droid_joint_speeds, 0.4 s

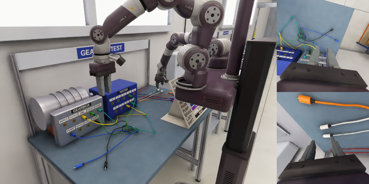R joints 18 73 9 69 -78 16 68, 575 -425 921, 29 -39 -87, 27 91 -31, 50. L joints 41 -13 66 71 0 55 -41, 329 421 1177, 0 0 -100, -1 100 0, 25. Torso joints 884. Base. Camera -195 856 1431, 58 -73 -36, -78 -62 0

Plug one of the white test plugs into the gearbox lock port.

[-0.23, 0.24, -0.23, -0.20, 0.78, 0.66, 1.27, 0.47, 0.00, -0.01, 0.00, 0.00, 0.00, 0.01, 0.00, 0.73, -0.004, 0.000, 0.000, 0.000]
